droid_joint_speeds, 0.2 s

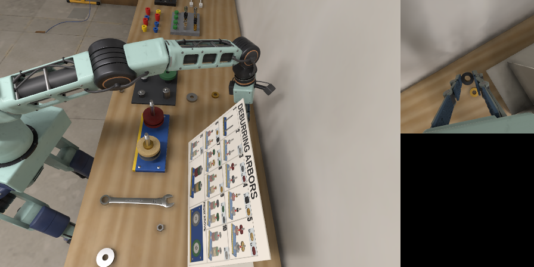R joints -23 67 24 36 -32 68 41, 702 345 92, 26 0 -97, -3 -100 -1, 32. Torso joints 330. Base. Camera 600 -221 758, -6 56 -83, 97 23 9

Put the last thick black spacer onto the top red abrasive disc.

[0.09, -0.50, 0.29, 0.49, -0.18, 0.20, 0.33, 0.84, -0.001, 0.000, 0.000, 0.00]
